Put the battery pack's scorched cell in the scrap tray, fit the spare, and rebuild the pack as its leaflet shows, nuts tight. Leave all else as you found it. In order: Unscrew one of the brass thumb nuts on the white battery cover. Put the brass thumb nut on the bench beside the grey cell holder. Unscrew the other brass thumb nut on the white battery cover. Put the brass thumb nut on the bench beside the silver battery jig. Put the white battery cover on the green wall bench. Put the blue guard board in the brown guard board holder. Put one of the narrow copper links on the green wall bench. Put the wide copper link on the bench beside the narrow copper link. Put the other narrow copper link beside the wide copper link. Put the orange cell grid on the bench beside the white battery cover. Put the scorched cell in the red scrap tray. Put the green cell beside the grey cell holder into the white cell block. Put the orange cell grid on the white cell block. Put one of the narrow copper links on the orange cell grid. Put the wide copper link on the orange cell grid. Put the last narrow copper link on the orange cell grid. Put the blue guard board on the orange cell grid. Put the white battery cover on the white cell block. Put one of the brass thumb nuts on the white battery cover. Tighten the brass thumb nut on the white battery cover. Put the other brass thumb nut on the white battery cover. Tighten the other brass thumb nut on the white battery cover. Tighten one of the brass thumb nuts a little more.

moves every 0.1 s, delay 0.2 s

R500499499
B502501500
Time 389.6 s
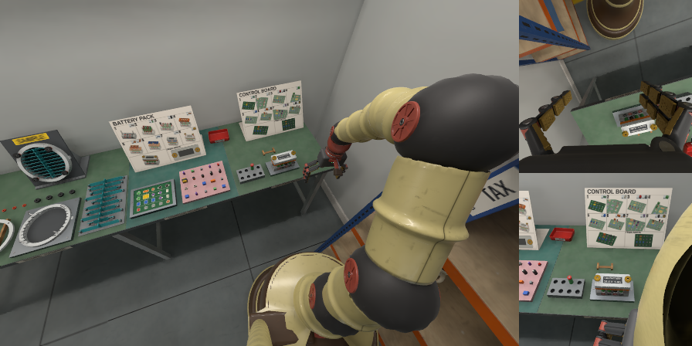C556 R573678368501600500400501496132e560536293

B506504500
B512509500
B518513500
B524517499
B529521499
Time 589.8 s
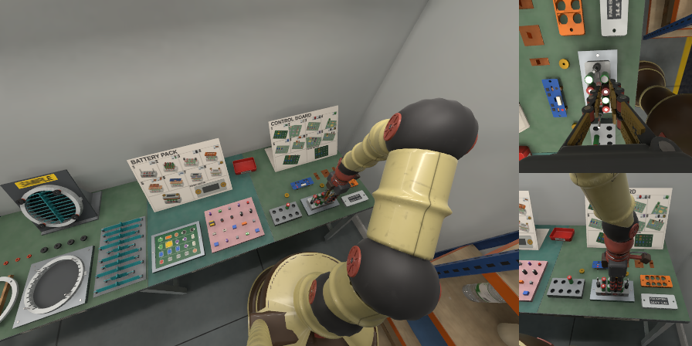C556 R589711359500600501532501405016e571553307

hold
hold
R499496499
R499493499
R500490499
R500490499
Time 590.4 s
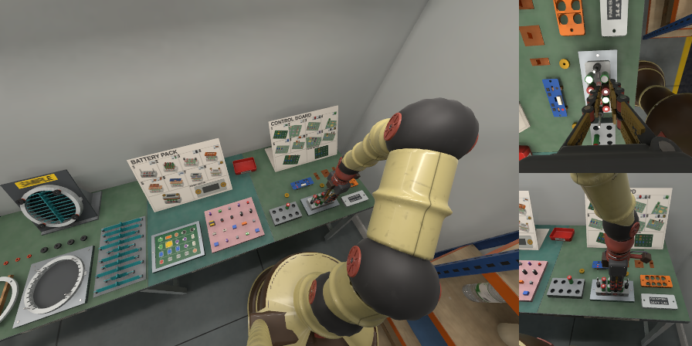C556 R588710359500600501532501405016e571552307

R500491499
R499491499
R499490500
R499490500
R500488500
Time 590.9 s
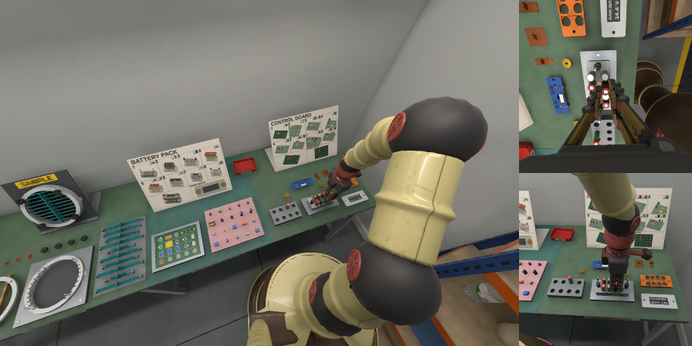C556 R588706359500600501532501405016e570550304

R500486498
R500478498
R500472498
R497467500500502500500
R492469501501504500500
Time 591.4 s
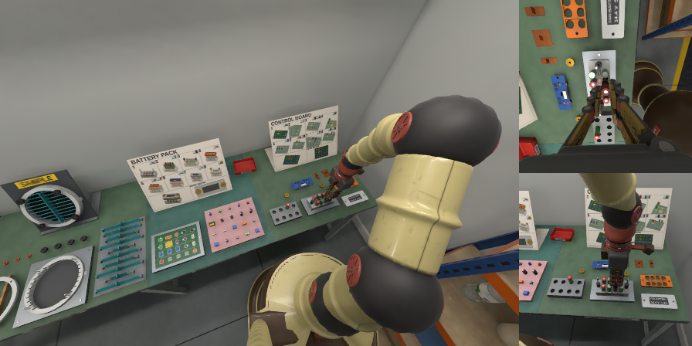C556 R588699359500600501532501405016e568545298

R481477503502507501500
R472486506504511502500
R464493509505514503500
R459497510506516504500
R458499510506517504500
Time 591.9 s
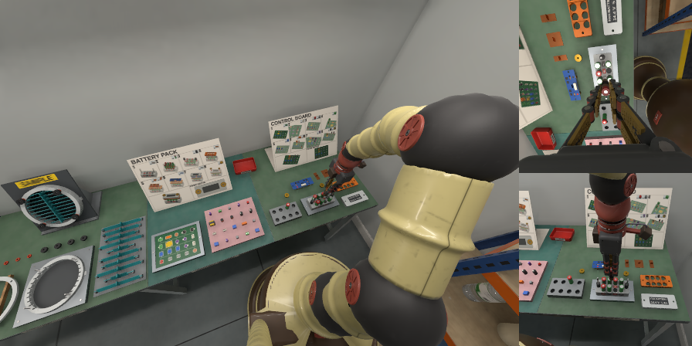C556 R580688361499600505520505402016e562540291

R458500509506517505500
R458499508506517506500
R459497509506517506500
R459497509506517506500
R459498509506516506500
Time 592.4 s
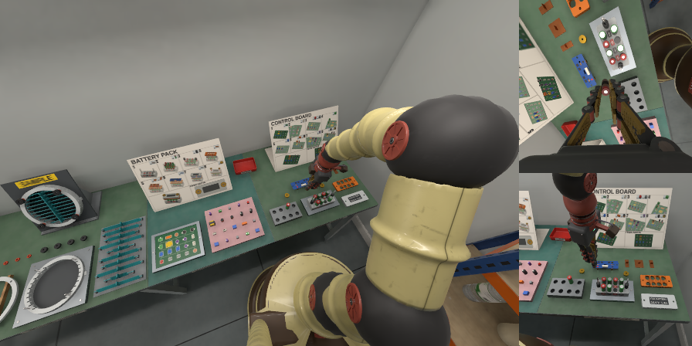C556 R559688366496599516490515402016e555539289

R459498509506516507500
R459497509506516508500
R459498508505516508500
R459499509505516508500
R460500511505516508500
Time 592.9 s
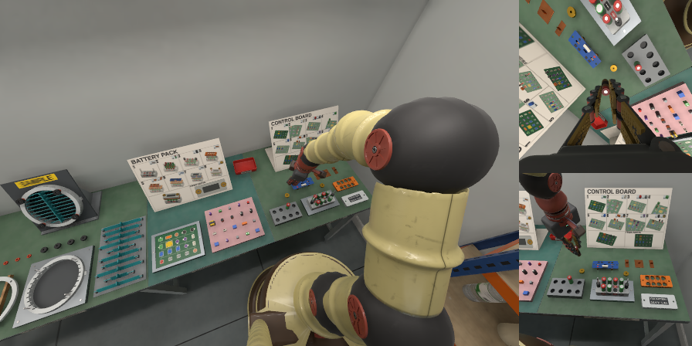C556 R538687372492596527461522411016e549539288

R461501513506516509500
R464504517507515510500
R467506522508514510500
R469509526509513510500
R470511528509512511500
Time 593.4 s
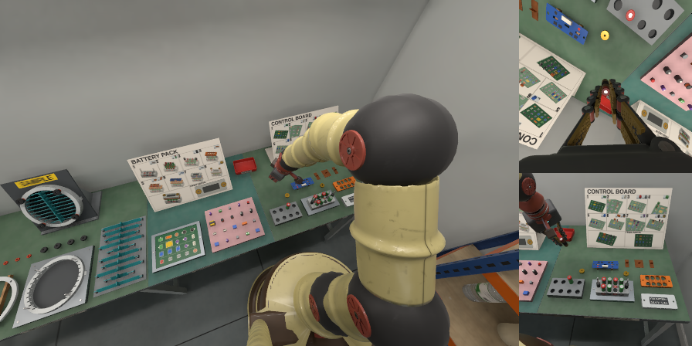C556 R519689379488591539435522427016e542542293

R470512527509512512500
R471511527509512512500
R471511528510512512500
R471512529509511512500
R475510523508509511500
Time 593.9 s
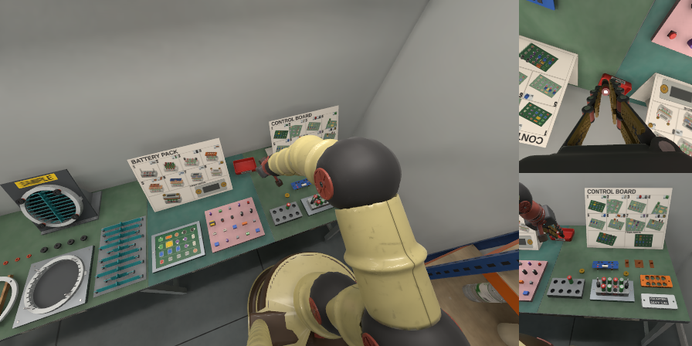C556 R503696393482582555417518447016e539563290

R481506518506507510500
R485505515506506508500
R484507517506506509500
R480511521506507510500
R479516521506506510500
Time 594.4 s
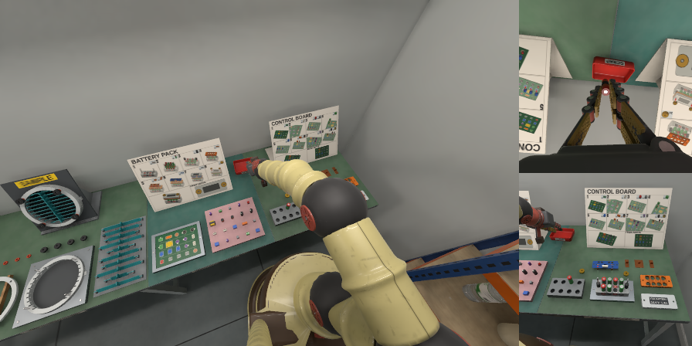C556 R492701405479572566408508461016e537581289

R485520516505504507500
R493522510503502504500
R497521506
R500517503
R500511502
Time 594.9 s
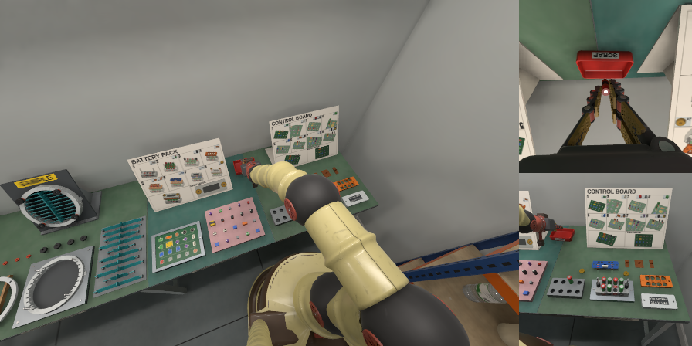C556 R485710413476565572405500469016e532591297

R501504501
hold
hold
R501498499
hold
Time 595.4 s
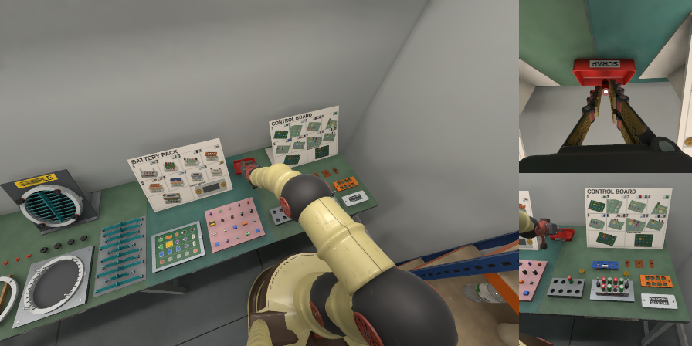C556 R484715414476565572405500469016e531593299

hold
hold
R502498499
hold
R502498499
hold
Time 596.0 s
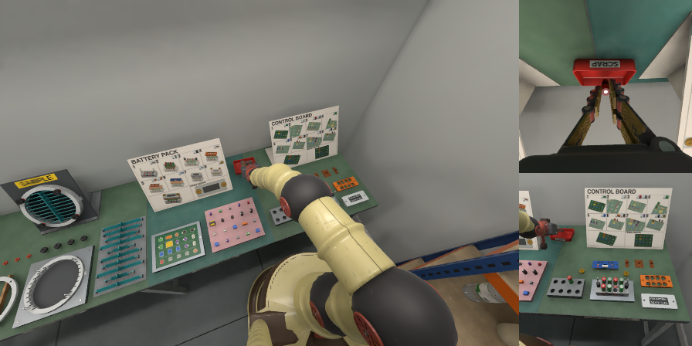C556 R485715414476565572405500469016e531593299

hold
R501500499
R501503499
R501504499
R501504499
R501503499
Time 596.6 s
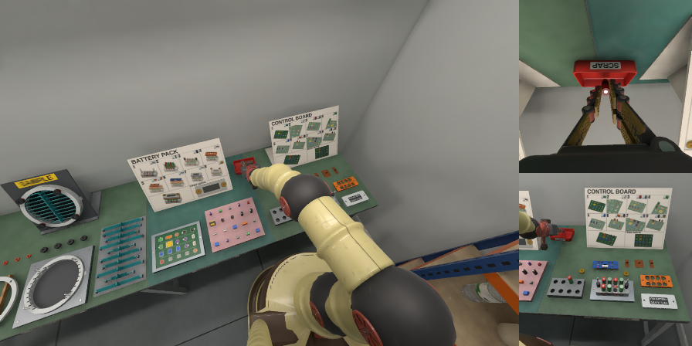C556 R485717414476565572405500469016e531594300

R501503499
hold
R501500499
hold
hold
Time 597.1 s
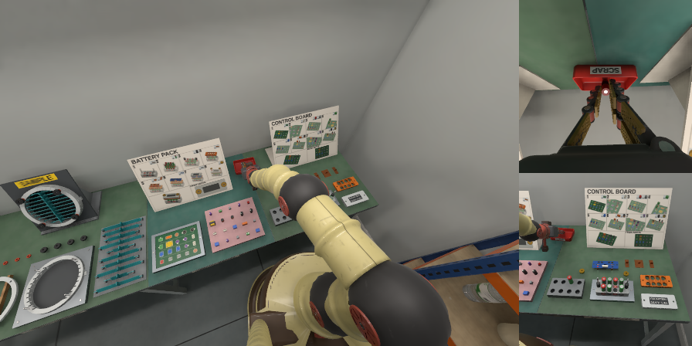C556 R485719414476565572405500469016e531596301

hold
R501498499500500500518
hold
hold
hold
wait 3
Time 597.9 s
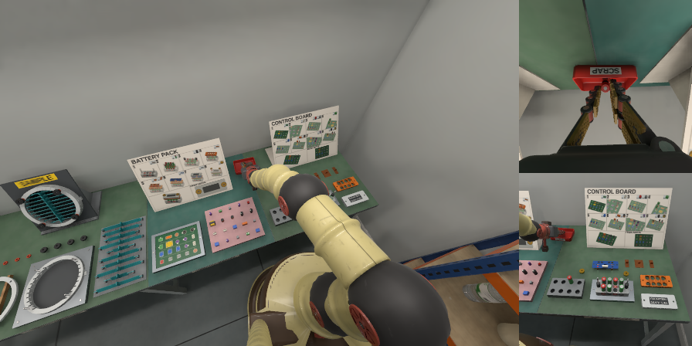C556 R485719414476565572405500469026e531596301

hold
hold
hold
R503487494
R506477488
R508470484500499499500
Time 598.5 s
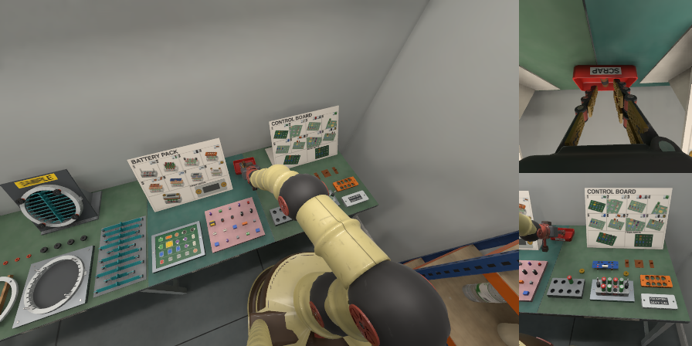C556 R485719414476565572405500469034e531595300

R510474482499498497500
R512479482498495494500
R515485482497492490500
R518489480495490487500
R520490479495489486500
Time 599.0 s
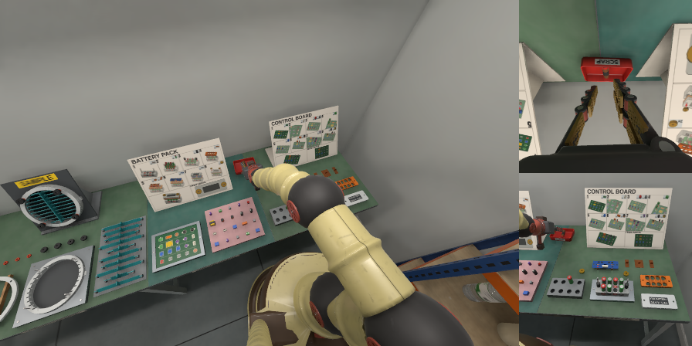C556 R489707406476567570407505464034e535583292

R520491478495488486500
R521492478495487486500
R521492478494487487500
R522492478494487487500
R521491478494486487500
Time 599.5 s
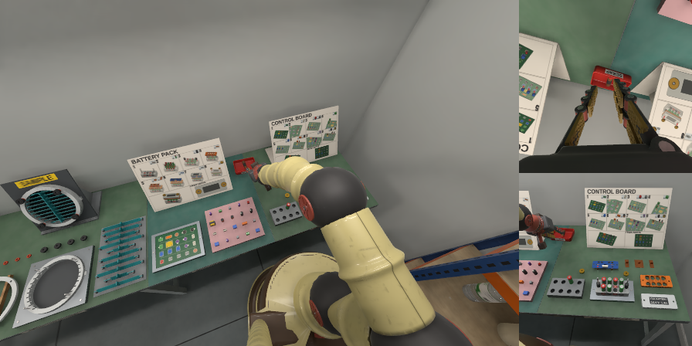C556 R498704395480578560420522445034e538570289

R521492478493486487500
R521493479493486488500
R522494479493485489500
R522493479494485489500
R522491479494485490500
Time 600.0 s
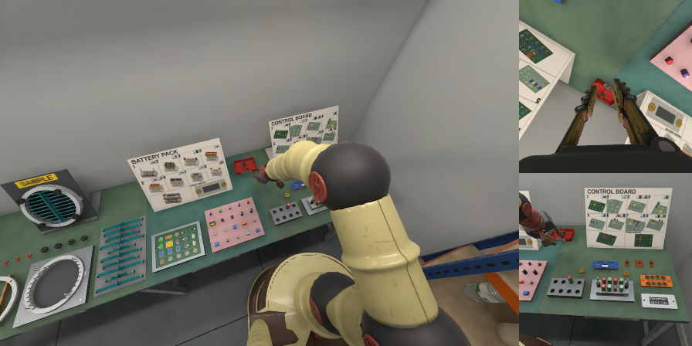C556 R507700384485587547441530425034e540557290

R522492479493484490500
R522494480492484491500
R521497480493485491500
R520500481493486492500
R519502482493486492500
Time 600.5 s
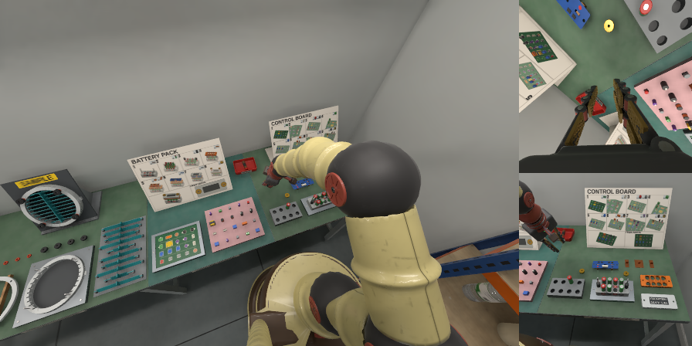C556 R517697374488594533469529409034e544553286

R518503483493486493500
R518503483493486494500
R518503482493486494500
R518503482493486494500
R518503482492486495500
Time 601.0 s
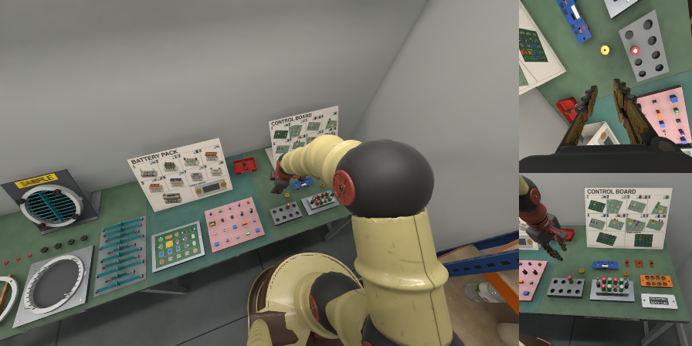C556 R526699366493598520496520402034e546552286

R518502483492486496500
R517502484493486496500
R517503484493487496500
R515504486494488497500
R512506489495492498500
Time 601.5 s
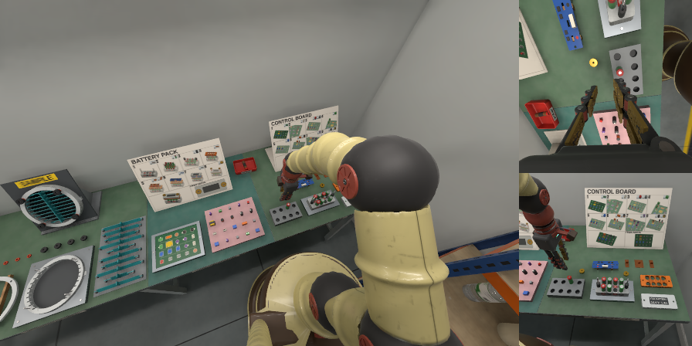C556 R534701357498600507521507403034e547552288

R508508492497495499500
R506510494
R505511495
R504511495
R503509496
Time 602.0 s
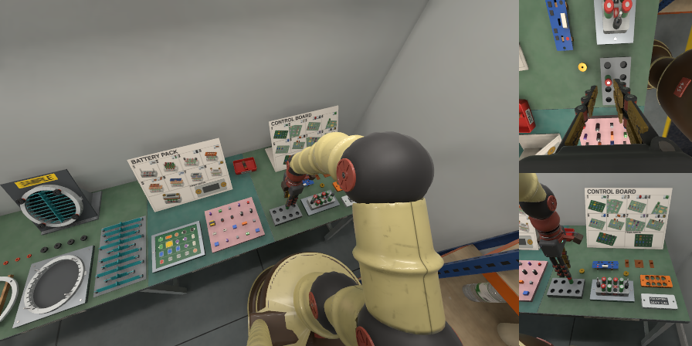C556 R539706353500600500532501405034e548554291

R502506498
R501503499
hold
hold
hold
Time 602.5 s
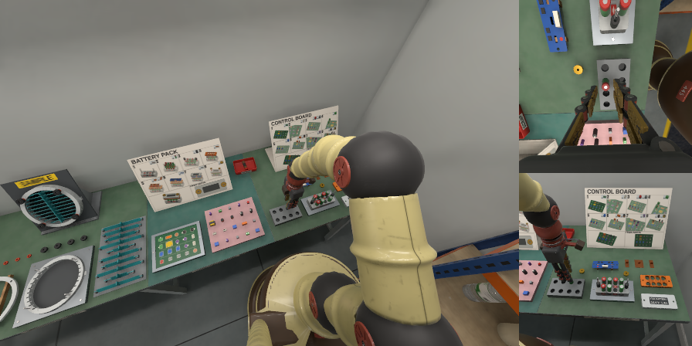C556 R540710352500600501532501405034e548555293

R502501498500500500492
R502503498
R502504498
R501504499
R501505499
R501505499
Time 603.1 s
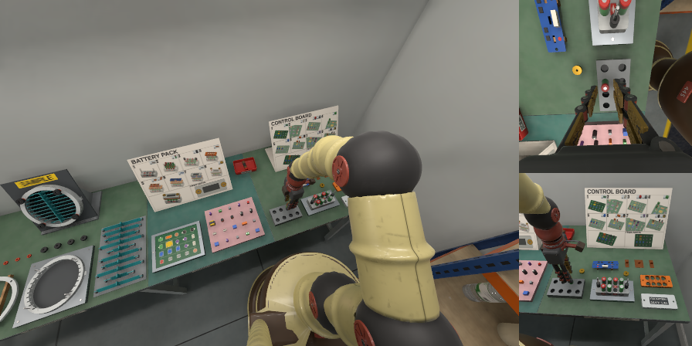C556 R540712352500600500532500405034e548556294

R501504500
R501503500
R501501500
R501500500
hold
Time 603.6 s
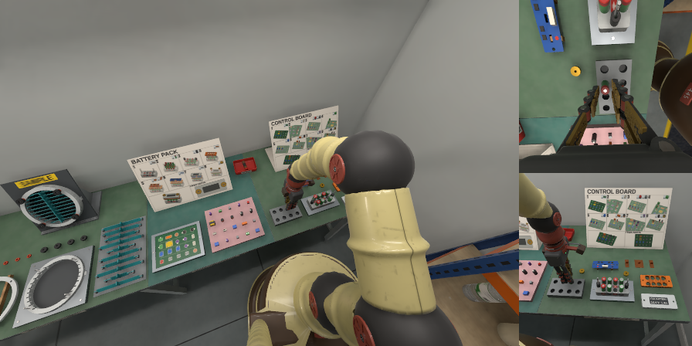C556 R540715352500600500532500405026e547558296

hold
hold
R500499499501500500485
hold
R501499499500500500500
hold
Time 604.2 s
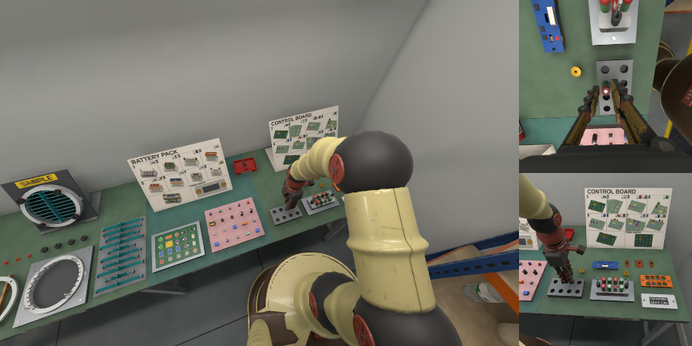C556 R540715352500600501532501405026e547558296

hold
hold
hold
hold
hold
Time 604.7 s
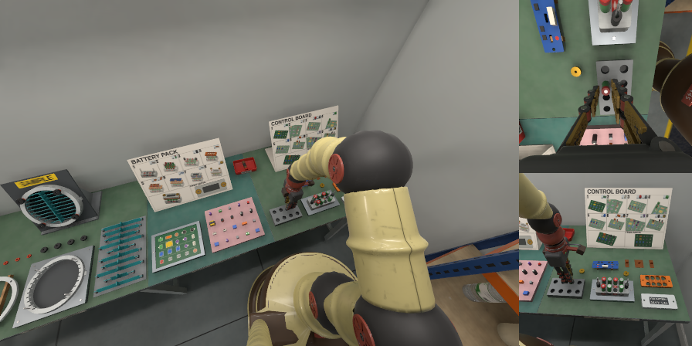C556 R540715352500600501532501405020e547558296

hold
hold
R501498499500500500493
hold
hold
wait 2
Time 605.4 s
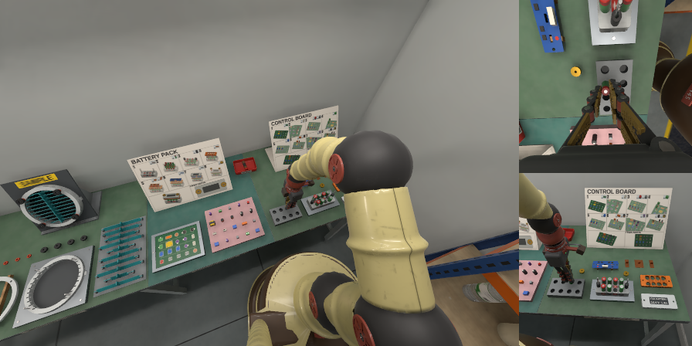C556 R540715352500600501532501405016e547558296

hold
R501494499
R501489499
R501487500
R501487500
R501486499
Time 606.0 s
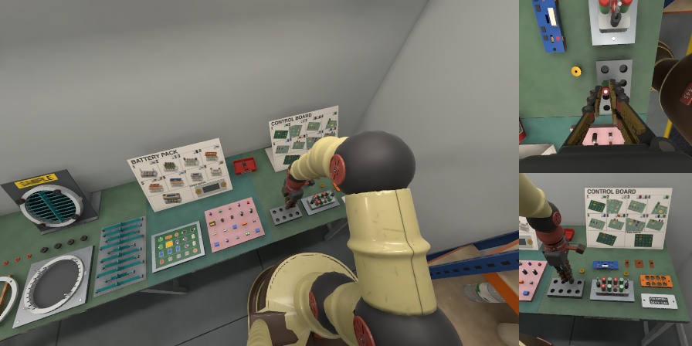C556 R540712352500600501532501405016e547556294

R502482498
R502475498
R502467499
R505464499
R510465500
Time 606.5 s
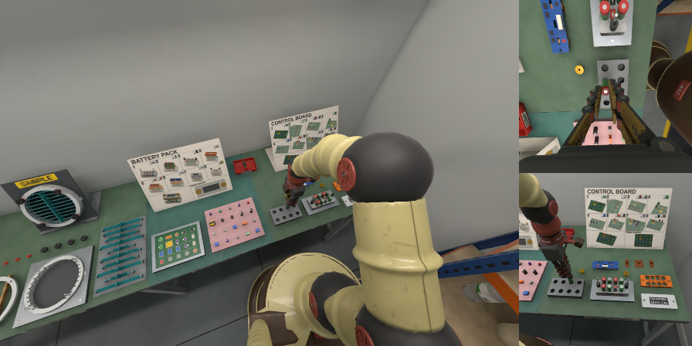C556 R540703352500600501532501405016e548551287

R523473500
R536481501
R546489501
R551492502
R551494501
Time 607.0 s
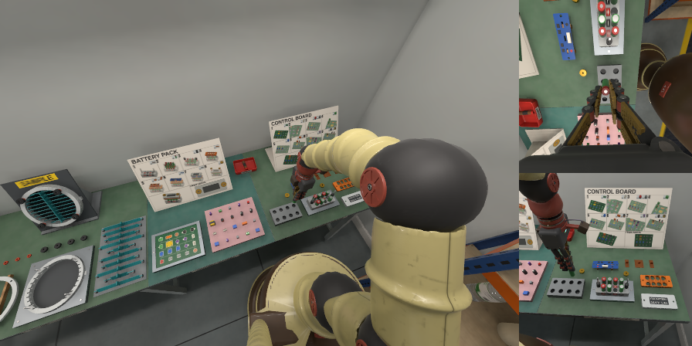C556 R551690353499600501532501405016e553546280

R549495501
R543497502
R538499504
R533501507
R529503509
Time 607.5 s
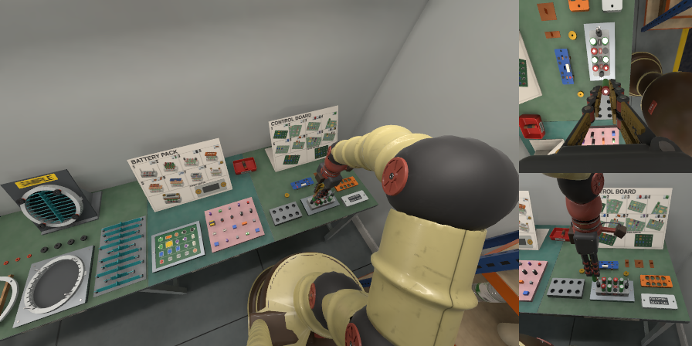C556 R574688354499600501532501405016e559546282

R526504509
R523504507
R517505505
R510507502
R504508500
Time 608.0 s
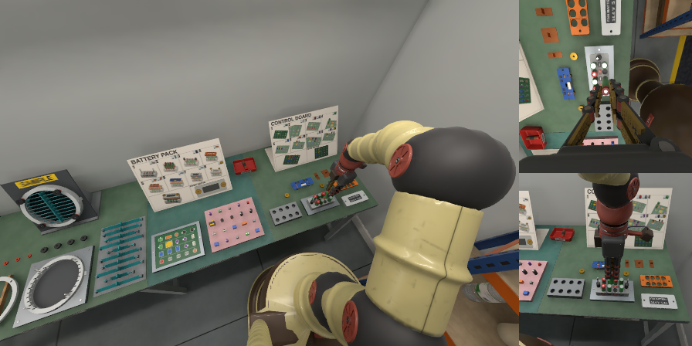C556 R587690358500600500532500405016e564549288

R500507499
R499505499
R499502500
hold
hold
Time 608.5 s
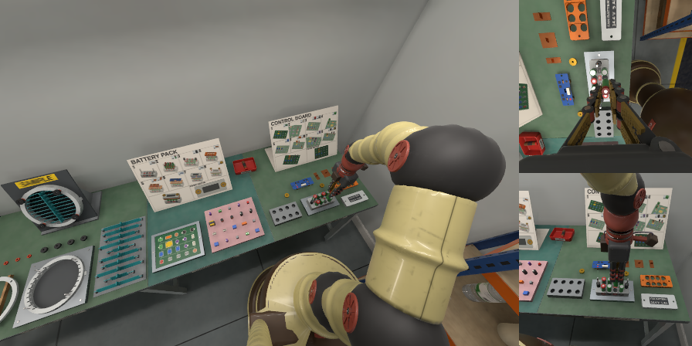C556 R589694359500600501532500405016e565551291

hold
hold
hold
R499499499
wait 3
R499500499
R499503500
R499506500
R500508499
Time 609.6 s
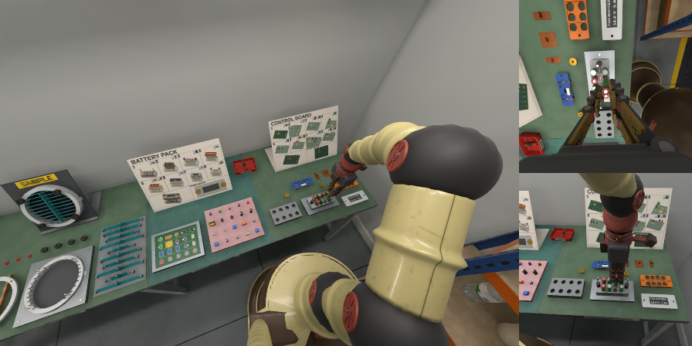C556 R588696359500600501532501405016e565551291

R500509499
R500509498
R500509499
R500509499
R500508499
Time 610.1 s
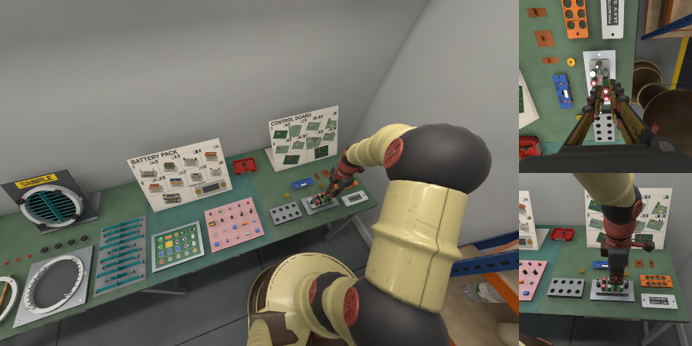C556 R588701359500600501532500405016e566553294

R500506499
R500504499
hold
hold
hold
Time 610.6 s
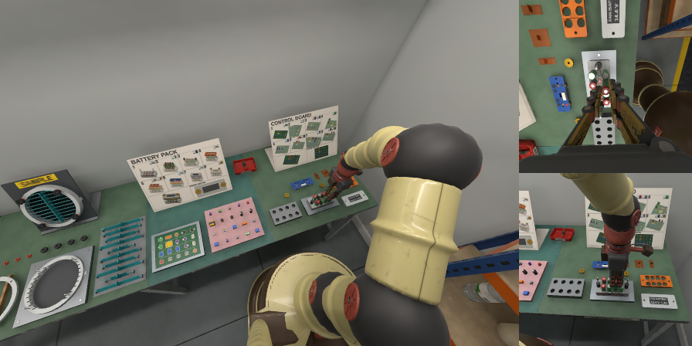C556 R588704359500600501532501405016e567555296

R500499499
R501500498
R501501498
R500501498
R499502499
R499502499
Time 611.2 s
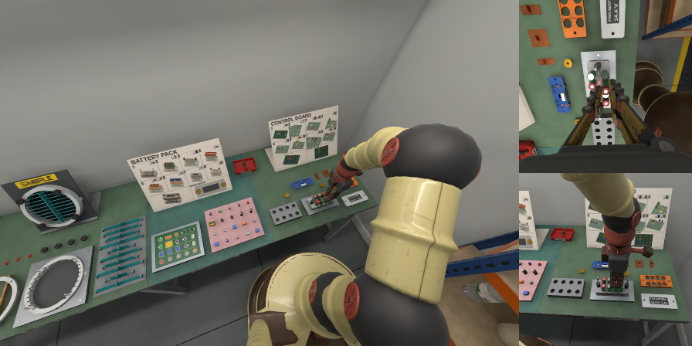C556 R589705359500600501532501405016e567555296

R499503499
R499504499
R500506500
R500509499
R500511499
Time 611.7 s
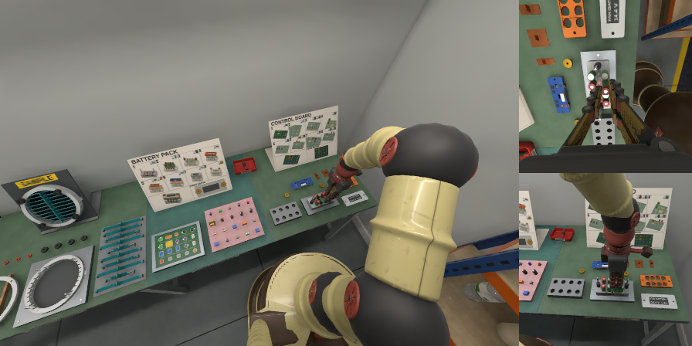C556 R589705360501600500532500405016e568556298

R500512498
R500514497
R500508498
R500500498
R500499498
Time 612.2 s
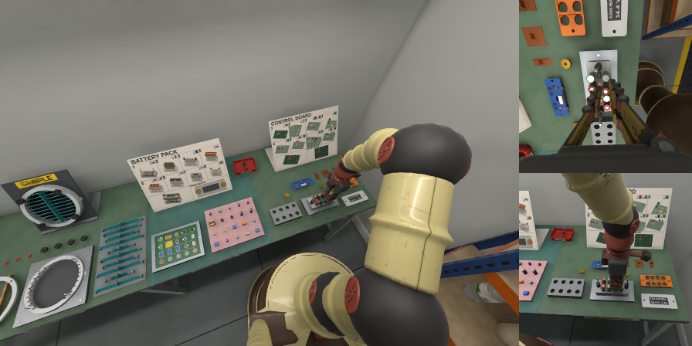C556 R588710359500600500532500405016e568558299

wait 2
R500499498
hold
R501500497
R501501497
R500502497
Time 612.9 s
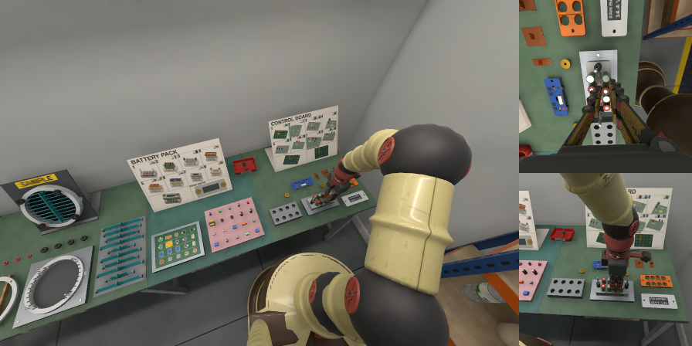C556 R589710359500600501532501405016e568558299

R500504498
R500505498
R500506498
R500507498
R500508498
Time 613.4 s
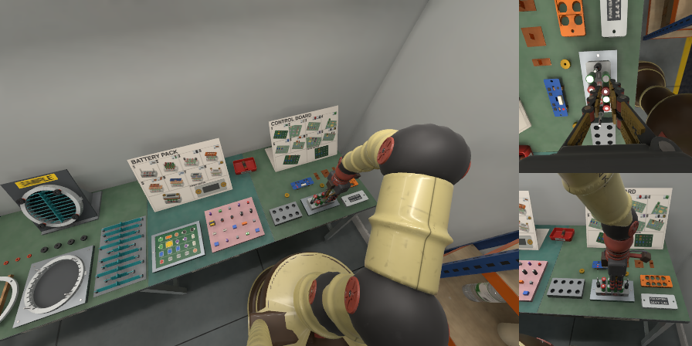C556 R589710360501600501532501405016e569558300

R501510498
R501511498
hold
R500511498
hold
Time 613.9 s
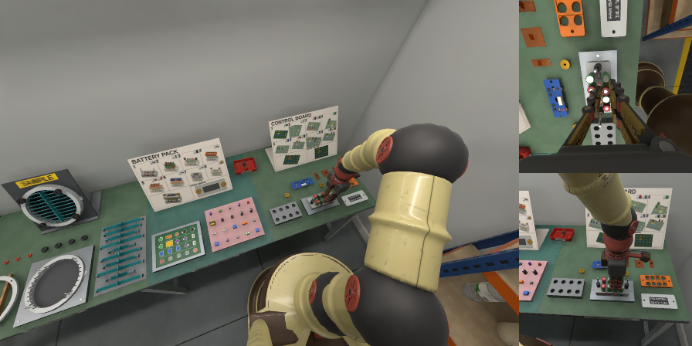C556 R589710360501600501531500405016e569559301

hold
R500508498
R500505498
R500502498
R500499498
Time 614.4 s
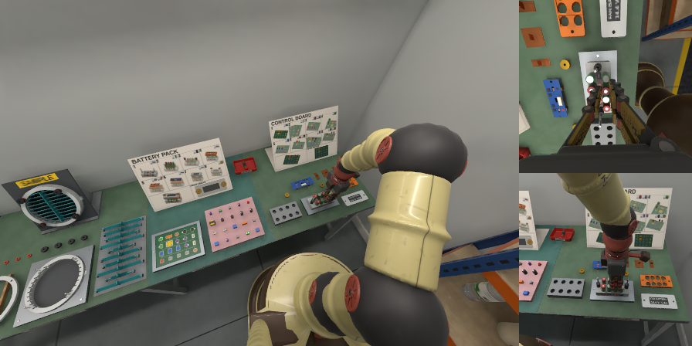C556 R589710360502600501532500405016e569558301

R500498498
R500498498500500501514
R500498498500500500508
hold
hold
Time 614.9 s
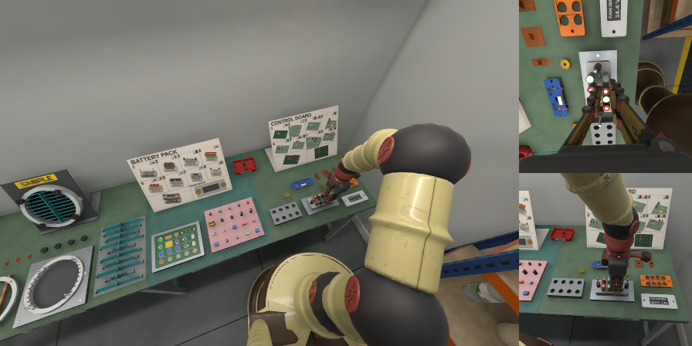C556 R589710359500600501532501405016e568558299

hold
R500499499
hold
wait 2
R499491499
R500482499500500500540
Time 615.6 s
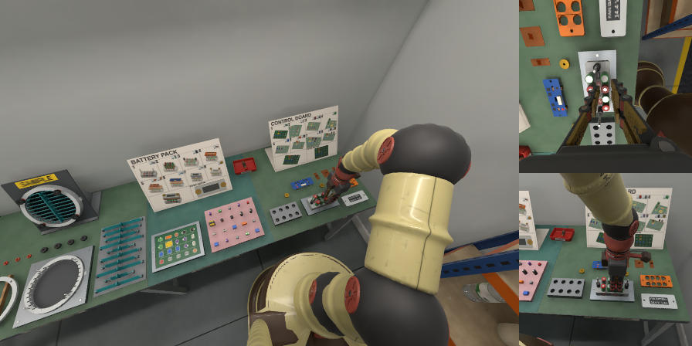C556 R589710359501600500532500405024e568558299

R502475502501500500540
R507476504500500500540
R517482513500500500540
R527490521500500501540
R535497527500500501537
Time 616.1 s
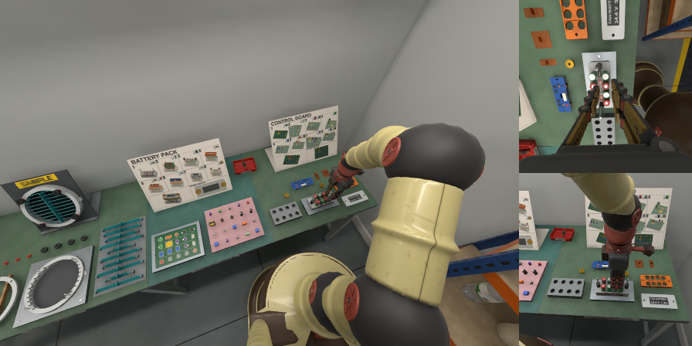C556 R591701361501600501532501405031e568554296

R539500530500500500500
R540500529
R539499528
R536501528
R532506528
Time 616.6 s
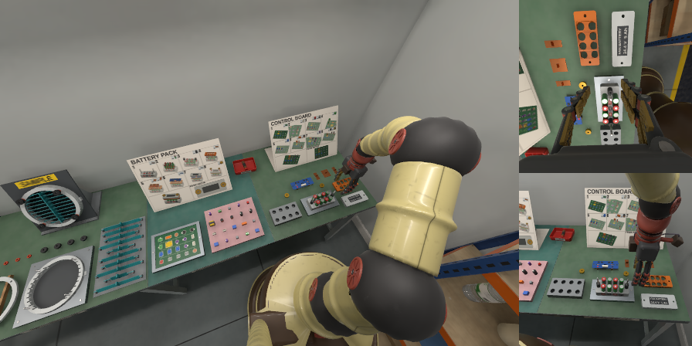C556 R608700374499600500532501405072e578561306

R527513524
R521519520
R515524515
R511526512
R507527507
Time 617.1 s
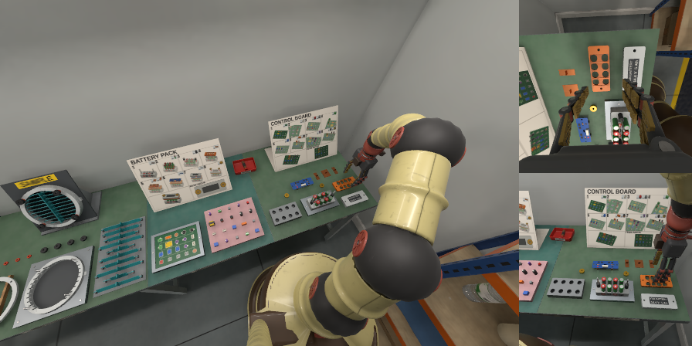C556 R623707387499600500532500405072e587572317

R503526504
R500524501
R498521499
R498513499
R498506499
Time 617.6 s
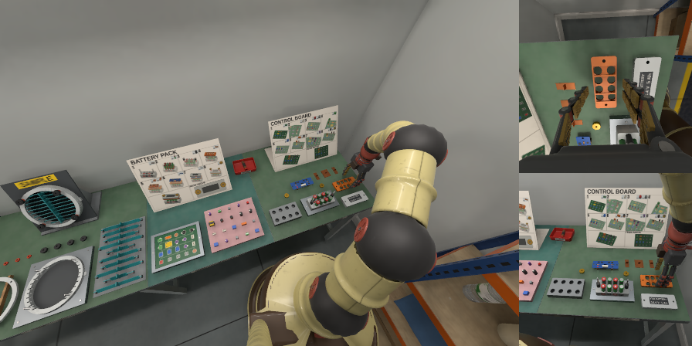C556 R626721390500600500532501405072e590581323

R499501500
hold
hold
hold
R499500499
